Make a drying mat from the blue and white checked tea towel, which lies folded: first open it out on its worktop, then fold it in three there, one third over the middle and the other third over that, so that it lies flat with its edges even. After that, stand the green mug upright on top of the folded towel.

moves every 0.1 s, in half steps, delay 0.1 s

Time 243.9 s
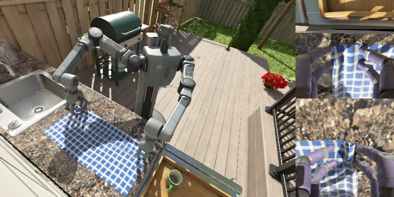C544 R400709424499600499550501586050t522465675i522534675m478530675r478467675e416613525 L526709351499600498449498414067t522545676i522459675m478460675r478545676e588642439

hold
hold
Rr500499500 L501502502t500498500
Ri500501500
hold
Rm500501500
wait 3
R502478504500506500500t500500501 L502480504499504498500t500497500i500503500m500503500r500496500
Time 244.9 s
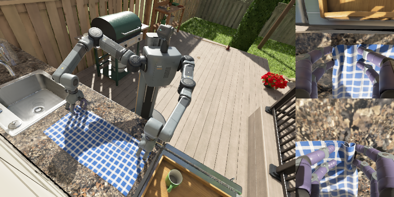C544 R400709424499600499550501586051t522466675i522536676m478531675r478467675e416613525 L526709351499600498449498414063t522542676i522460675m478462675r478544676e588642439

R505454504503514501500m500501500 L504456507497512499500t500489498i500514498m500514498r500485498
R506440508507530501500i500499500m500503500r500499500 L505444511492530497500t500481495i500526493m500526493r500473493
R509442513513548503500m500504501r500499501 L508446512487548496500t500475493i500534489m500534488r500465489
R509464513515558503500e503476480 L506466508484558495500t500504502i500492503m500490503r500506503
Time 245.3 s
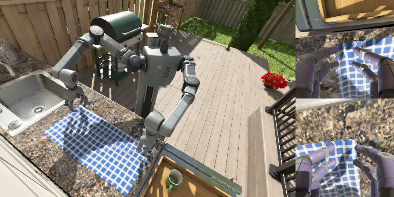C544 R401698426499600504569498573050t522466676i522535676m478533676r478466675e418608525 L527698353500600492431494428017t522522671i522485669m478487669r478517669e597636438

R504490507510538502500 L504490503489538497500t500513505
R500502500504512500500 L500500500497512499500
R499502498502502499500
hold
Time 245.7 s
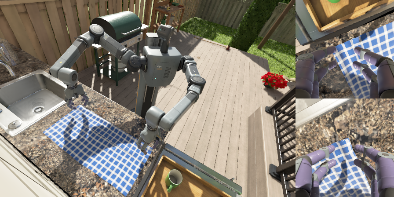C544 R401697427499600509580495559050t522466676i522535676m478535676r478466676e417607523 L528697353500599487420492441048t522534676i522467676m478467676r478534676e602634437

L501500502
R502500504503508501500t500501500m500498500r500501500 L503500501497508499500t500499500i500501500m500501500r500498500
R504504507507530501500t500506499i500492499m500491498r500509498 L503504501490530498500t500494498i500508498m500508498r500491498
R504508512513550503500t500503500i500497501m500497500r500503500 L504506503485550497500t500498500i500502500m500502500r500498500
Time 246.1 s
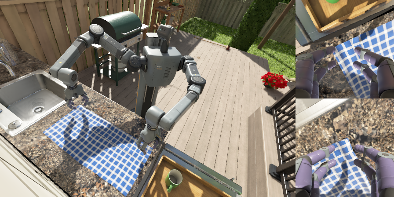C544 R402697427500599511584495554049t522466676i522535676m478534676r478466676e417607523 L528697353500599485416492446048t522534676i522467676m478467676r478533676e602634437

R505508513515558503500t500507499i500492499m500491498r500509498 L506506504482558496500t500493499i500509498m500509498r500491498
R506506515514560502500t500499501i500501501m500502501r500498501 L506506504482558496500t500501501i500498501m500498501r500502501
R504508516514560502500t500498500i500502500e497494481 L505508504483558498500
R504510516515558503500m500505501e498496483 L505508504483558498500
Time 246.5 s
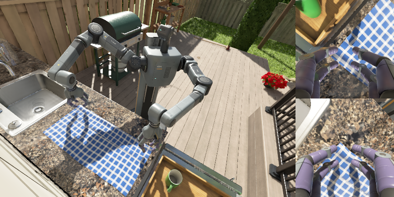C544 R403698431505598521599492512039t522471676i522529676m478528676r478472675e418603517 L528699353494596473401490488039t522530676i522472675m478472675r478528675e614634438

R503508514515558503500m500502500e500492482 L505506504482558496500
R506508515514558502500e502490486 L505506502482558496500r500501500
R506508515514558502500e501492488 L505508502485558497500
R503508514513552503500 L506508504487550497500
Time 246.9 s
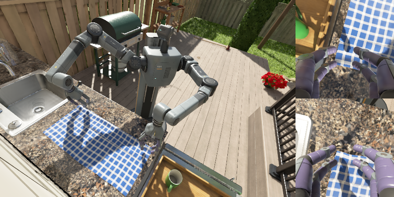C544 R404700434514595527594496466044t522469676i522532676m478531676r478469676e417601514 L529700353483592465406495534043t522531676i522469676m478469676r478531676e625636439

R501504506507528501500 L504504503492528497500
L502500499497508499500
R500500500500500500500
hold
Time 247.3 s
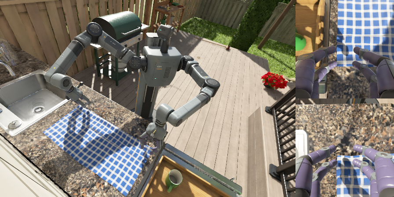C544 R404701435519594529586498450044t522469676i522532676m478531676r478469676e418601512 L529701354478591464414499550043t522531676i522469676m478469676r478531676e630638440

hold
R498518501 L501518502
R494534501 L502536504
R495534498 L501536502
